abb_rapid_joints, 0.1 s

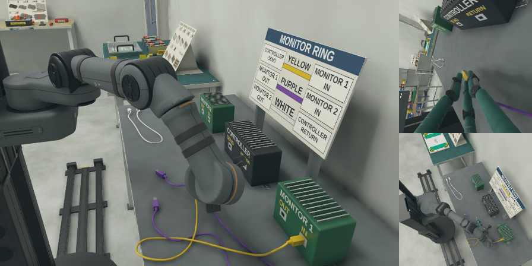R joints 36 22 77 62 -4 112 13, 467 -240 59, 10 84 -54, 88 -33 -35, 17. Torso joints 780. Base. Camera 267 -932 560, 25 86 -45, 96 -28 0
MoveAbsJ [35.7,22.1,76.6,62.1,-4.2,111.6,12.7], vmax, fine, tool0;
g_MoveTo 16.7;
Set_torso [780.0];
Set_base [0.0,0.0,0.0];

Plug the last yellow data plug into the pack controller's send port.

MoveAbsJ [25.4,36.7,64.3,81.7,6.1,94.6,11.5], vmax, fine, tool0;
g_MoveTo 0.0;
